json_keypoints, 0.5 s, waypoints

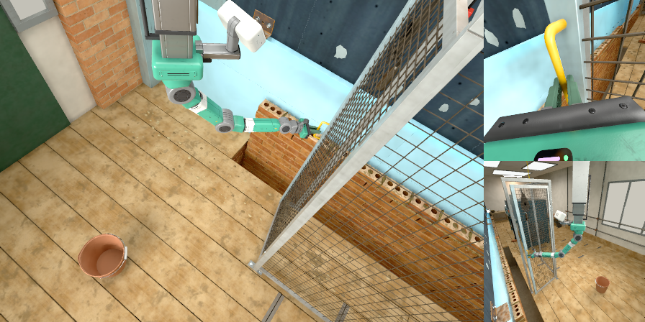R 776 19 1058, 98 -5 -20, -5 -100 0, 12. Base. Camera 11 -898 2349, 19 49 -85, 98 -14 14
{"arm": {"points": [658.5, 25.4, 1081.5, 776.9, 35.0, 1058.1, 775.2, 3.2, 1058.0]}, "base": [0.0, 0.0, 0.000]}

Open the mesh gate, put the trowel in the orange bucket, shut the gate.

{"arm": {"points": [659.1, 26.6, 1081.8, 777.1, 30.4, 1058.1, 776.0, 10.4, 1058.2]}, "base": [-15.1, -14.9, 0.031]}
